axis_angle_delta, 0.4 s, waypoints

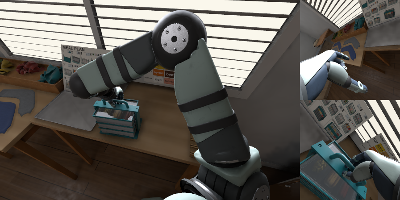R 520 -127 180, -3 4 -100, 72 -69 -5, 9, tips 12 29 104, 18 50 105, 3 50 105, -10 51 102. L 541 297 312, 0 1 -100, -100 -10 0, 58, tips 13 9 103, 13 -87 104, 5 -36 62, -8 -34 55. Base. Head -34 46. Camera 120 -43 594, 58 -39 -72, -56 -83 0

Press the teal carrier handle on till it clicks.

right position: -0.1 0.0 0.4; rotation: 0.10 0.99 0.13 0.8; gripper: 1.6; thumb: 0.0 -0.4 0.1; index: 0.1 0.6 0.1; middle: 0.0 0.5 0.1; ring: 0.0 0.4 0.0
left position: 0.1 0.0 0.0; gripper: 5.8; thumb: 0.0 0.0 0.0; index: 0.0 0.0 0.0; middle: 0.0 0.0 0.0; ring: 0.0 0.0 0.0
base: 0.0 0.0 0.0
